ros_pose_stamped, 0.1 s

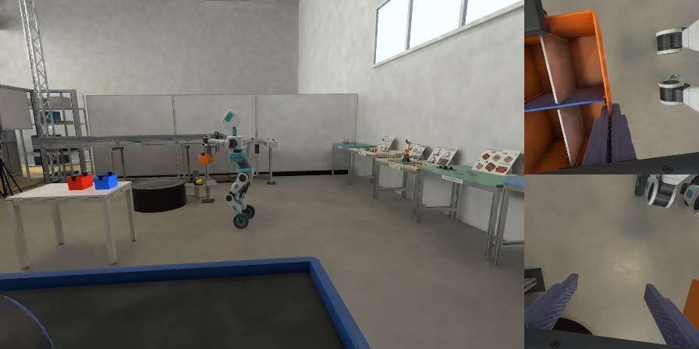R 440 -328 202, 0 0 -100, -3 100 0, 100. L 431 -5 167, 0 0 -100, -100 -2 0, 2. Base. Camera -967 3504 596, 19 -96 -19, -98 -19 -1
right_pose: {position: {x: 0.4400, y: -0.3285, z: 0.2024}, orientation: {x: -0.017, y: 1.000, z: 0.001, w: 0.001}}
right_gripper: {position: 0.0997}
left_pose: {position: {x: 0.4309, y: -0.0045, z: 0.1666}, orientation: {x: 0.716, y: -0.698, z: 0.000, w: 0.001}}
left_gripper: {position: 0.0024}
base: {forward: 0.0000, left: 0.0000, turn_left: 0.000}

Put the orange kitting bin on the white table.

right_pose: {position: {x: 0.4397, y: -0.3285, z: 0.2026}, orientation: {x: -0.017, y: 1.000, z: 0.001, w: 0.001}}
left_pose: {position: {x: 0.4309, y: -0.0046, z: 0.1680}, orientation: {x: 0.716, y: -0.698, z: 0.004, w: -0.001}}
left_gripper: {position: 0.0000}
base: {forward: 0.0536, left: 0.0000, turn_left: 0.002}
